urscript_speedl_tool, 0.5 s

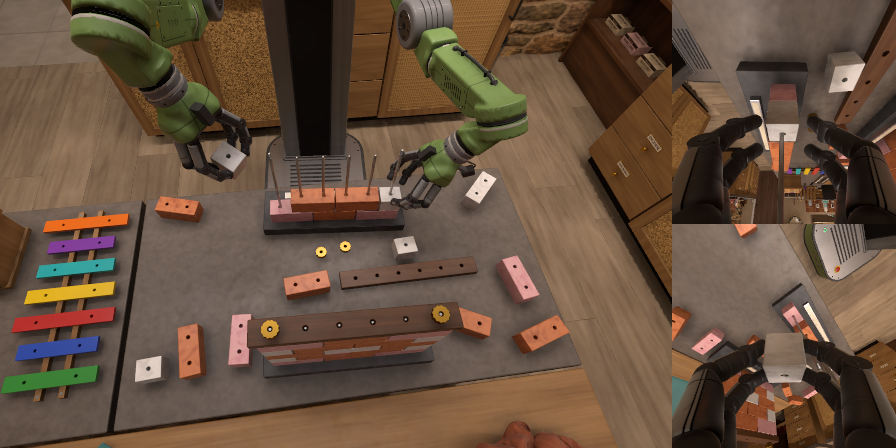R -179 505 402, 32 95 -3, 49 -14 86, 33, tips 19 -24 146, 18 25 146, -18 25 146, -18 -24 146. L 158 652 441, -54 84 -3, 5 -1 -100, 49, tips 19 32 147, 18 -32 146, -18 -32 146, -18 33 147. Base. Camera 782, 2 88 48, 100 -2 0

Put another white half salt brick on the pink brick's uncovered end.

speedl(in_tool([-0.053, 0.061, -0.008, -0.14, -0.20, -0.57]), a=5) # right
rq_move(218) # right
set_thumb([0.000, 0.000, 0.000]) # right
set_index([0.000, 0.000, 0.000]) # right
set_middle([0.000, 0.000, 0.000]) # right
set_ring([0.000, 0.000, 0.000]) # right
speedl(in_tool([0.000, 0.000, 0.000, 0.00, 0.00, 0.00]), a=5) # left
rq_move(157) # left
set_thumb([0.000, 0.000, 0.000]) # left
set_index([0.000, 0.000, 0.000]) # left
set_middle([0.000, 0.000, 0.000]) # left
set_ring([0.000, 0.000, 0.000]) # left
set_base([0.000, 0.000, 0.000])
